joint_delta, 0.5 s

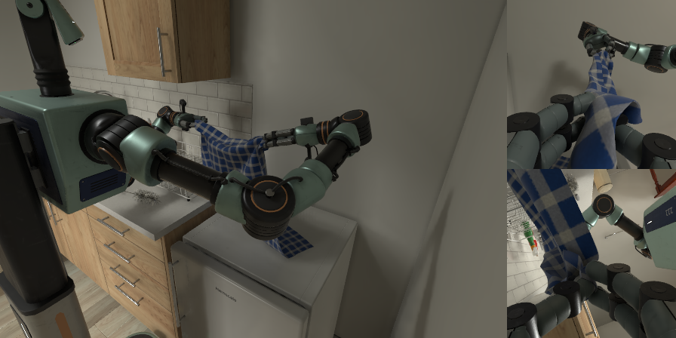R joints 23 72 82 148 -110 -145, 401 -391 442, -14 95 -30, -95 -4 31, 0, tips 0 -6 145, 12 4 148, -12 4 147. L joints 30 -10 100 87 -96 38, 488 -48 416, -13 -99 4, -99 13 -2, 0, tips 0 5 146, 12 -5 147, -12 -6 148. Torso joints 792. Camera -232 -759 683, 76 50 -41, 56 -83 2

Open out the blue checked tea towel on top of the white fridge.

R689489445366537586500t500523487i500480489m500481490 L613466380501588467501t500474484i500519489m500520489
